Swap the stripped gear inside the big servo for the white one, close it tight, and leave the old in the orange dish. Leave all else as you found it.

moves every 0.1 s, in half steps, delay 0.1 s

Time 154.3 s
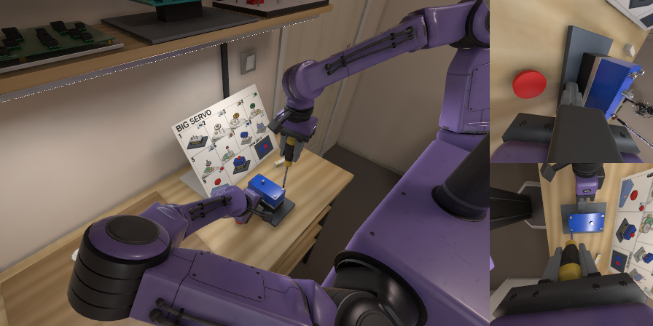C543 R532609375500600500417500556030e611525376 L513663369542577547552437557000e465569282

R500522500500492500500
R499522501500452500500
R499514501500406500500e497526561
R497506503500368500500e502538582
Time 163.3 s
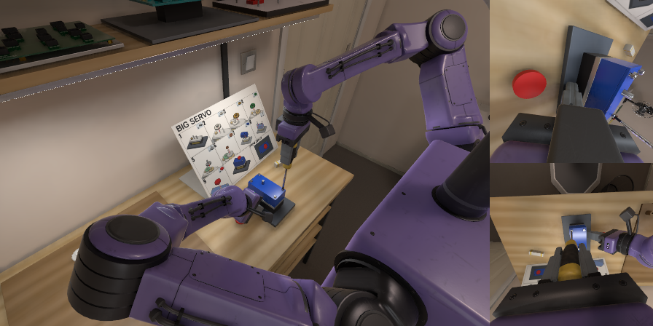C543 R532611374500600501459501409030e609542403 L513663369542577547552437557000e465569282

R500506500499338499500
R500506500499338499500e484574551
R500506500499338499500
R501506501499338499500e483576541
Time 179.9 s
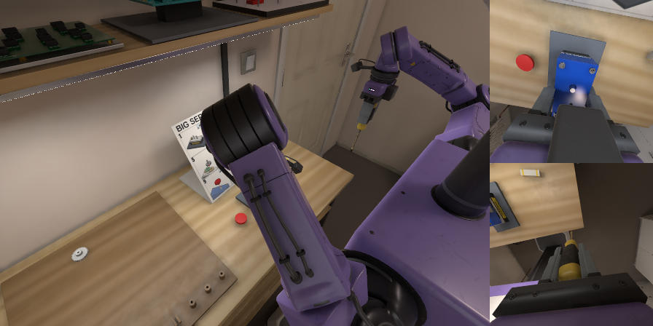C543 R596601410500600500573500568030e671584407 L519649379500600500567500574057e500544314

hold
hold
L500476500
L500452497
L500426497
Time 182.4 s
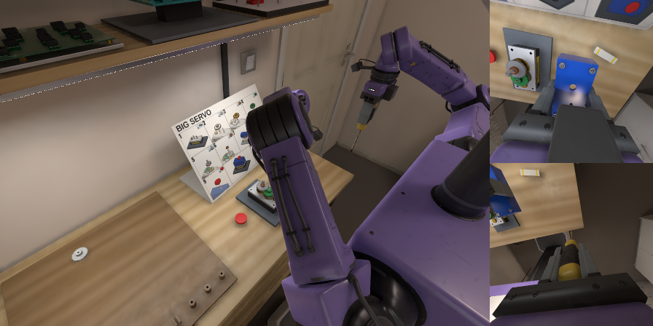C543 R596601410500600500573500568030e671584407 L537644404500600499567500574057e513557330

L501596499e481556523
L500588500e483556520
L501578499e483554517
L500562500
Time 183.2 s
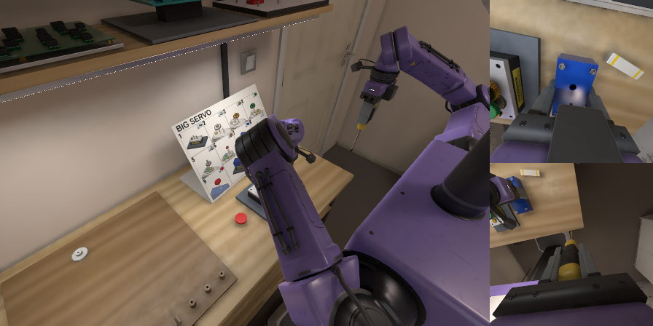C543 R596601410500600500573500568030e671584407 L537664404500600500567500574057e510570335

hold
L501502499500500500518
hold
hold
hold
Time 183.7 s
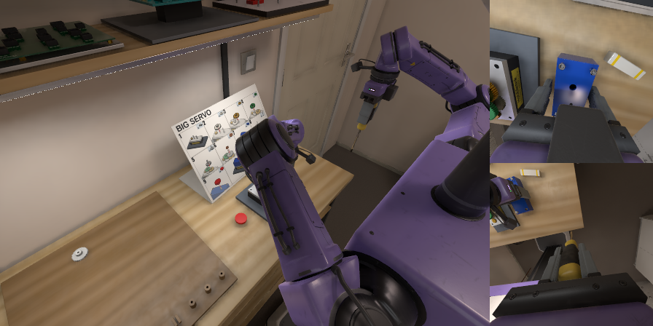C543 R596601410500600500573500568030e671584407 L537664404500600500567500574075e510570335

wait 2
L499474499
L499448499
L497414500
L497392497e491448475
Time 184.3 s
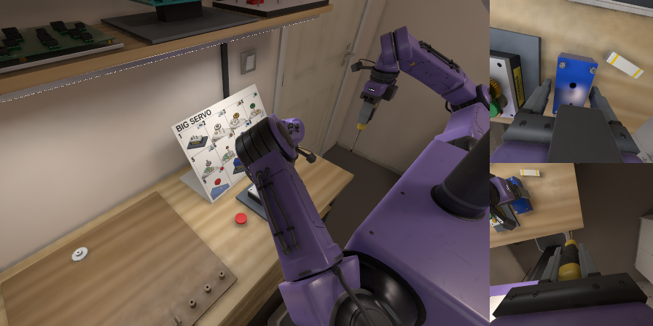C543 R596601410500600500573500568030e671584407 L537660404500600500567500574075e510566333

L485382483e479436461
L468388464500500500478e463432448
L442416439e445432433
L426448418e433440422
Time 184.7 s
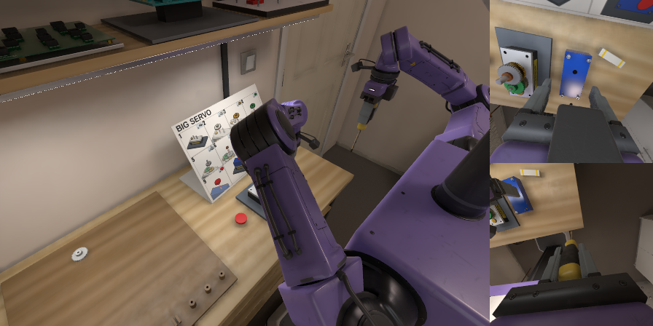C543 R597601410500600500573500568030e671584407 L535643401500600500567500574054e505556326

L414476407e427450417
L416490406e429462418
L426498418
L443500435
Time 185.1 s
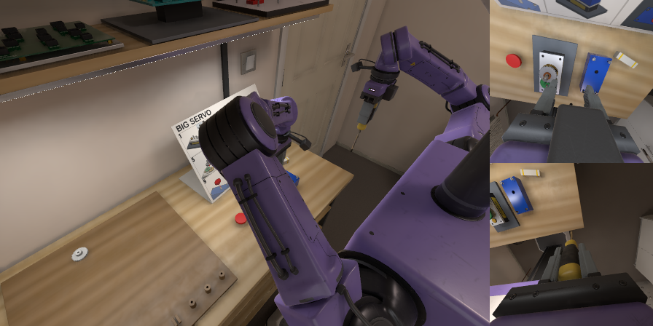C543 R596601410500600500573500568030e671584407 L522638388500600501567499574053e494549314

L462502458
hold
hold
hold
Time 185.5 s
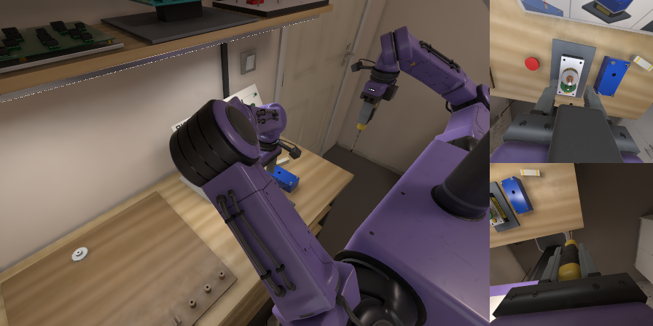C543 R596601410500600500573500568030e671584407 L516638381500600500567500574053e491547309

hold
hold
L499524499
L499546499
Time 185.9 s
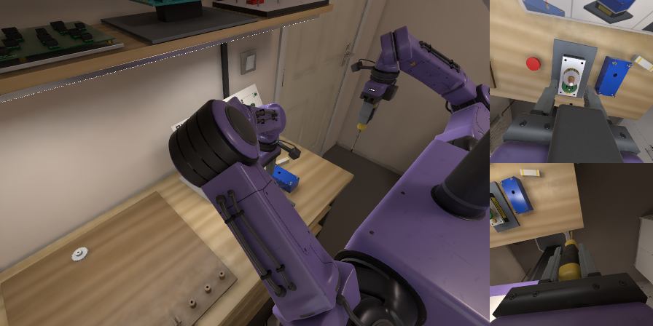C543 R596601410500600500573500568030e671584407 L516639381500600500567500574053e491548309

L499566499
L499566499e495528523
L500550500e495524517
hold
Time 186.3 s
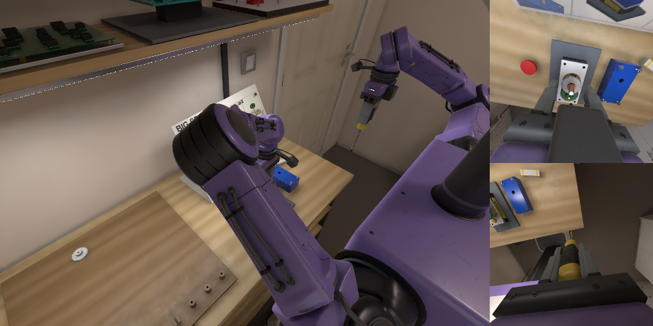C543 R596601410500600500573500568030e671584407 L516648381500600500567500574053e490551313

hold
hold
hold
L501500499500500500460
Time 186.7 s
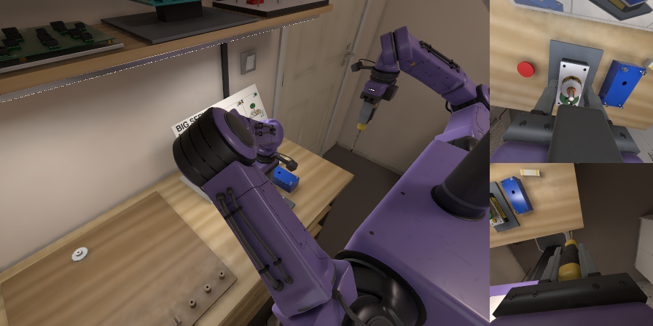C543 R596601410500600500573500568030e671584407 L516650381500600500567500574053e490552313

L501500499500500500460
L499500499500500500461
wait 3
L499478499
L498454496
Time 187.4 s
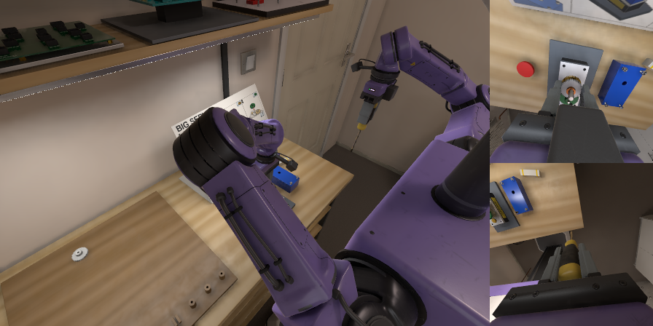C543 R597601410500600500573500568030e671584407 L516650381500600500567500574038e490552313

L495428479
L489418456e487456438
L480434420e474456414
L471458389e462462392
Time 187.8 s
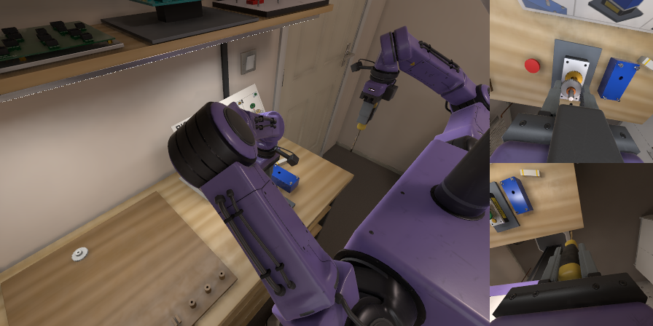C543 R596601410500600500573500568030e671584407 L515640378500600500567500574038e489546305

L464486366e459470381
L463508359e459482381
L468548378e461500413
L477586406e467518460
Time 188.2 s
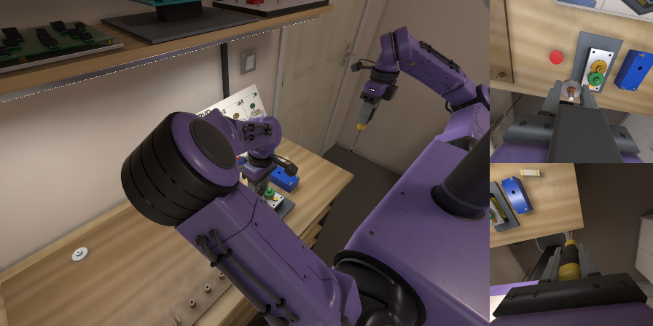C543 R596601410500600500573500568030e671584407 L509637359500600501567499574038e482542287

L487618441e475532512
L495632470e480542547
L500620489e487544560
L501600496
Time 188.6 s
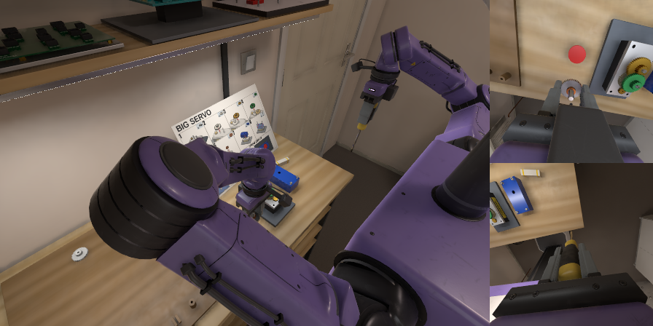C543 R596601410500600500573500568030e671584407 L507655349500600499567500574038e479548291

L501574499
L501554499
L501534499
hold
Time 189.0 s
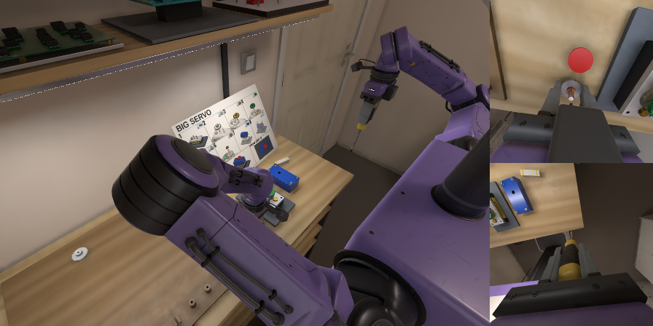C543 R596601410500600500573500568030e671584407 L507666349500600500567500574038e479552298

hold
hold
hold
L500502500500500500515
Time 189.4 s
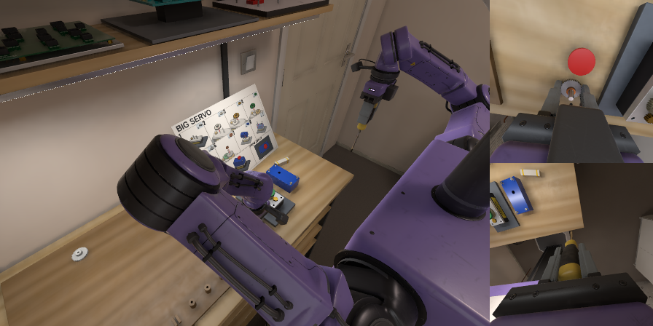C543 R596601410500600500573500568030e671584407 L507668349500600500567500574038e479552298

hold
hold
hold
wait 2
L500474500
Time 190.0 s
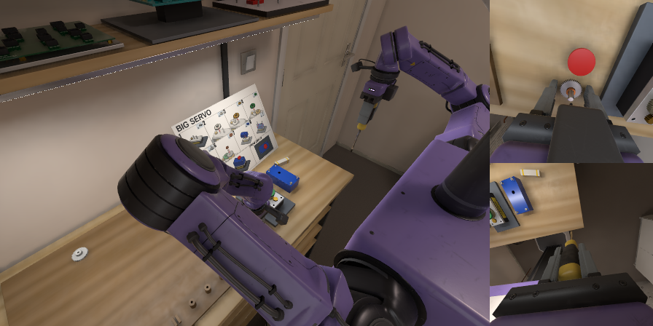C543 R596601410500600500573500568030e671584407 L507668349500600500567500574053e479552298

L500448500e499478466
L500412500e502464443
L501390501e504460435
L509380517e514458447
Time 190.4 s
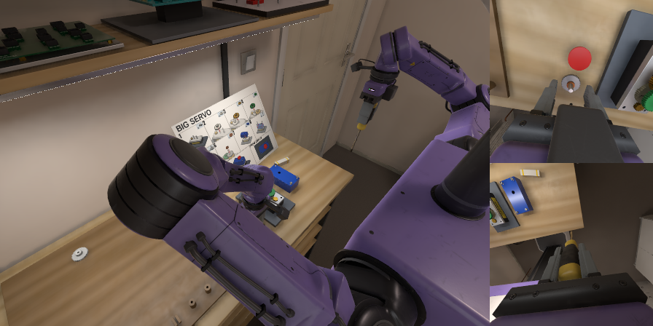C543 R596601410500600500573500568030e671584407 L507658349500600500567500574053e479548291

L519384538e523462475
L536412570e535474525
L549442597e543490568
L559472612e546504597
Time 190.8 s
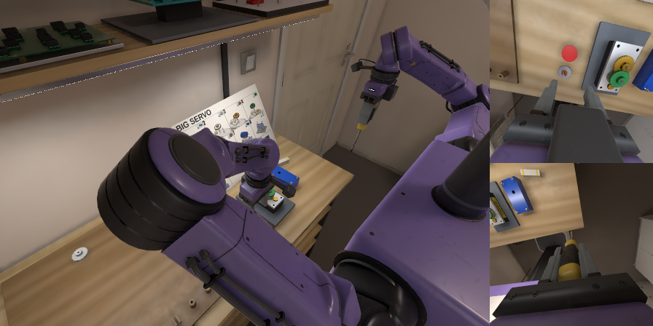C543 R596601410500600500573500568030e671584407 L511642357500600500567500574053e483543292

L561488613e546516602
L553496598e540520588
L543500577
L527500547
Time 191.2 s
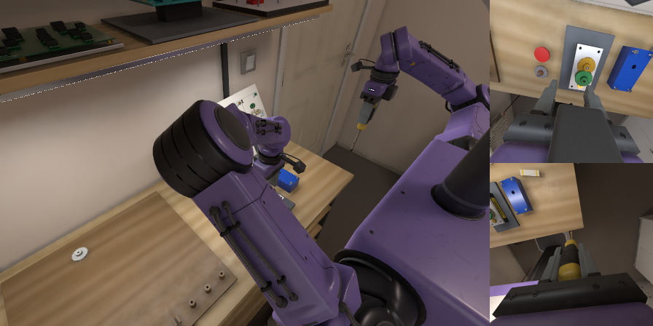C543 R596601410500600500573500568030e671584407 L519641373500600499567501574053e490545306

hold
L504500510
hold
hold
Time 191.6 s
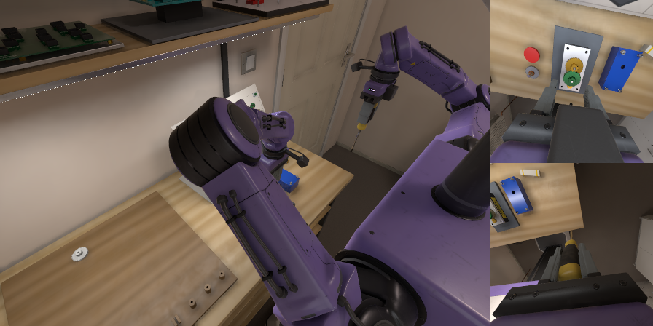C543 R596601410500600500573500568030e671584407 L521641376500600500567500574053e491546308

L500522500
L500544503
L501560501
L499562501
L500544500
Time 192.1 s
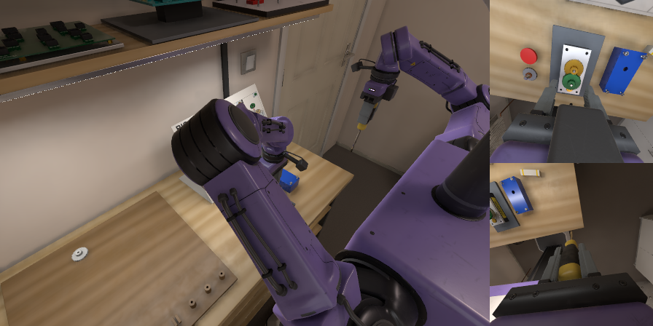C543 R596601410500600500573500568030e671584407 L521647377500600500567500574053e492549312

L500526500
hold
hold
hold
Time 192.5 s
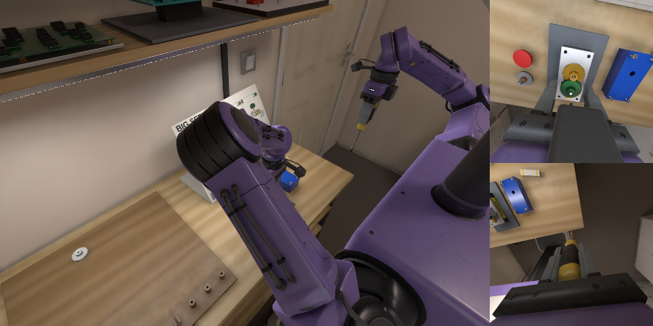C543 R596601410500600500573500568030e671584407 L521652377500600500567500574053e492550313

L500500500500500500460
L500500500500500500460
L500500500500500500462
hold
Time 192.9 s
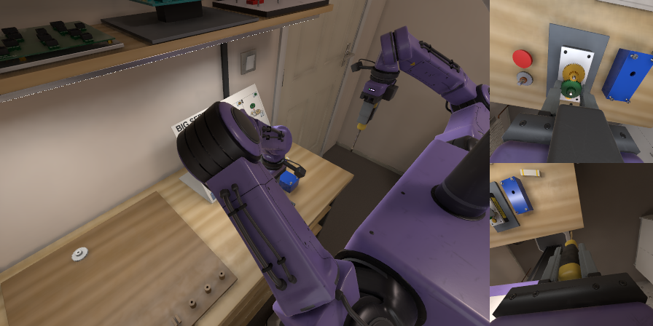C543 R596601410500600500573500568030e671584407 L521652377500600500567500574038e492550313

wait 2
L500478500e494496489
L499456499e494486480
L499434499e494478472
L490424496
L462430491
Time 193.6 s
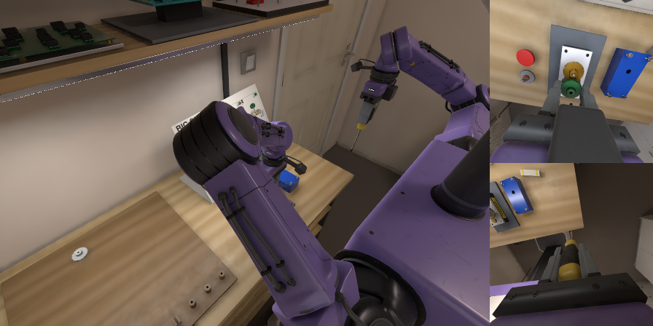C543 R596601410500600500573500568030e671584407 L521645377500600500567500574038e491547310

L425442483
L391462476e450500436
L369482469e442512433
L361502466e441524438
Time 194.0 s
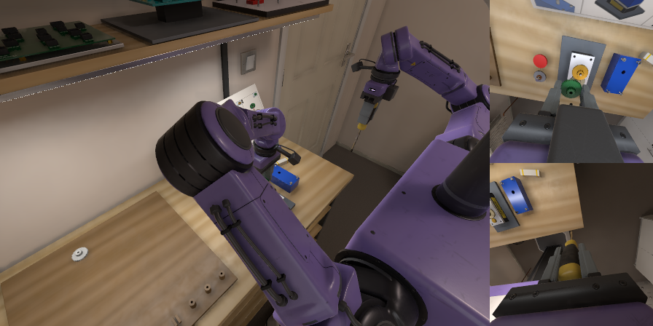C543 R597601410500600500573500568030e671584407 L510637375500600500567500574038e485546300

L362522468e445532447
L389558474e453542471
L419594481e462550497
L455622490e472556520
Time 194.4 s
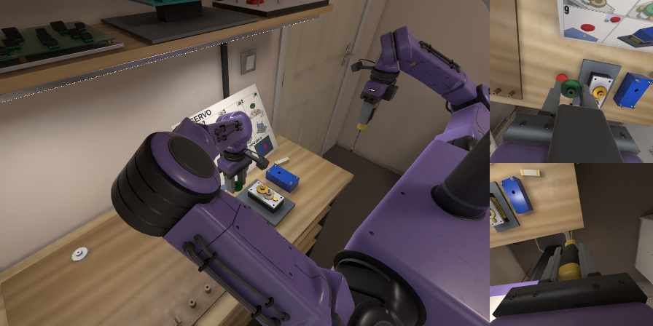C543 R596601410500600500573500568030e671584407 L490641370501600500567500574038e477552294

L477630495e480558533
L494616497e488552536
L501596499e492544531
L503572500
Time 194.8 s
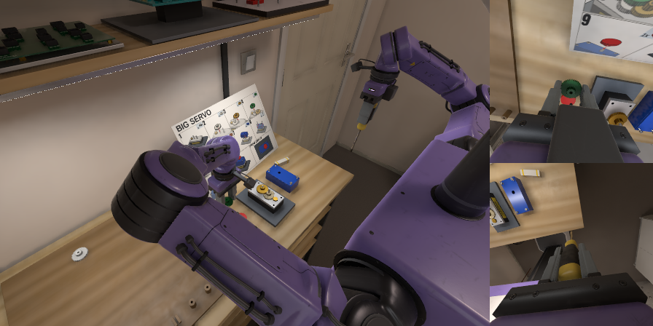C543 R596601410500600500573500568030e671584407 L486660369500600499567500574038e474560300

L501552499
L500532500
L500518500
hold
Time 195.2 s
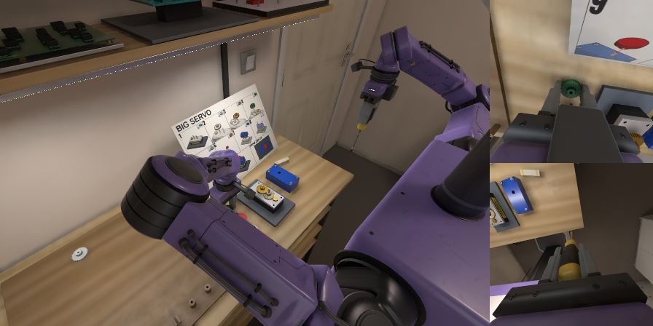C543 R596601410500600500573500568030e671584407 L486668369500600500567500574038e474564302

hold
hold
hold
L501502499500500500516
hold
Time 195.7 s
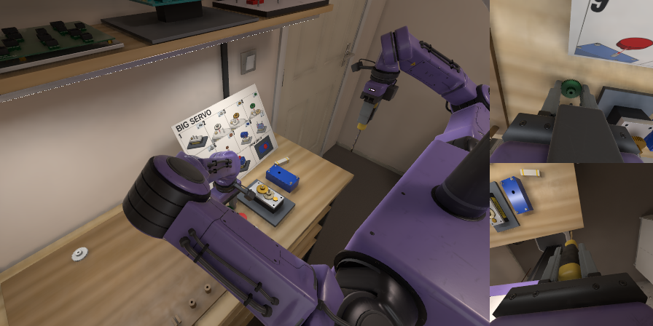C543 R597601410500600500573500568030e671584407 L486668369500600500567500574038e474563302

hold
L500500500
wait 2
L500476500
L500448500
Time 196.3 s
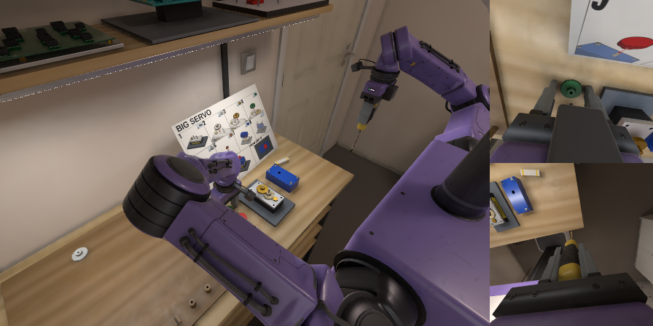C543 R596601410500600500573500568030e671584407 L486668369500600500567500574054e474563302

L500410500e504460467
L504386501e508450460
L523376508e516446469
L546382519
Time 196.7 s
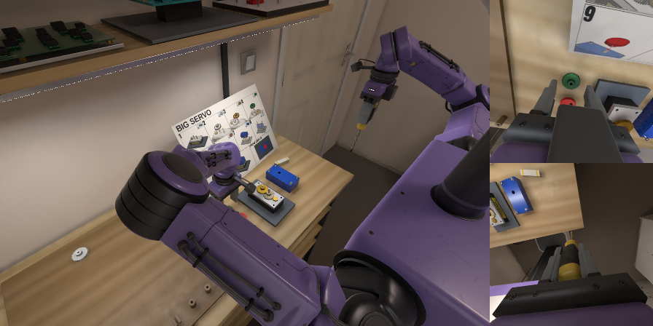C543 R596601410500600500573500568030e671584407 L486655369500600500567500574054e475556297

L579412534
L604446544
L620474551e554480562
L621490550e554492568
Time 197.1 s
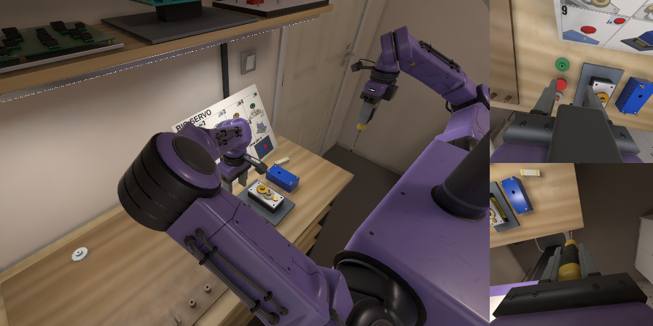C543 R596601410500600500573500568030e671584407 L498642374500600500567500574054e483550302

L606498543
L584500533
L553500520
L529500511
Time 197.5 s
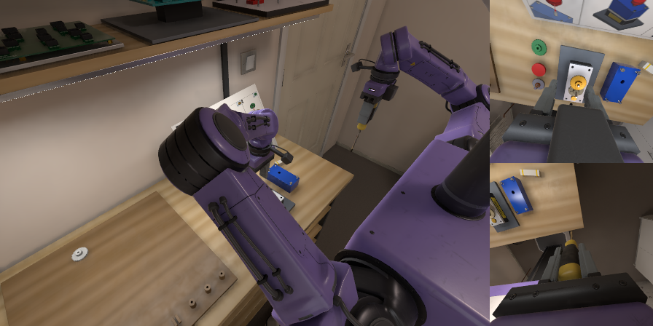C543 R596601410500600500573500568030e671584407 L514641381499600499567501574054e490549310

hold
hold
hold
hold
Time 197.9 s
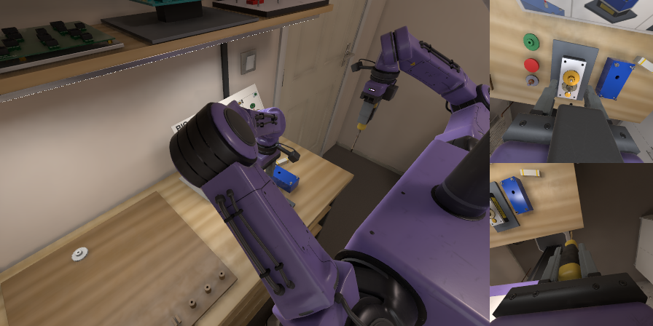C543 R596601410500600500573500568030e671584407 L516641382500600500567500574054e490549311

L501524499
L501550499
L500570497
L499572499e493532524
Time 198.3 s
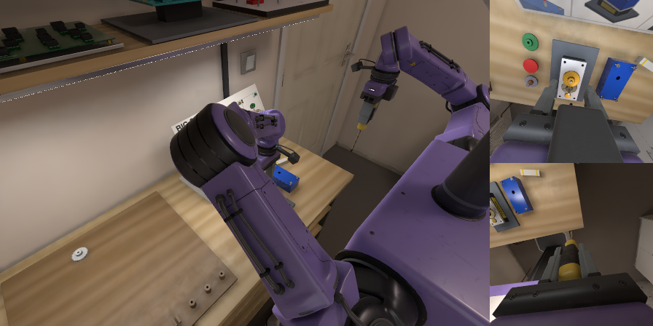C543 R597601410500600500573500568030e671584407 L516645381500600500567500574054e491551313

L499552499
hold
hold
hold
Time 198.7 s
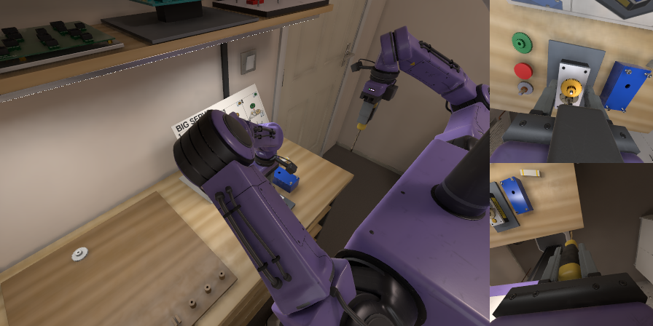C543 R596601410500600500573500568030e671584407 L516653381500600500567500574054e490554315

hold
L500500500500500500460
L500500500500500500460
L500500500500500500460
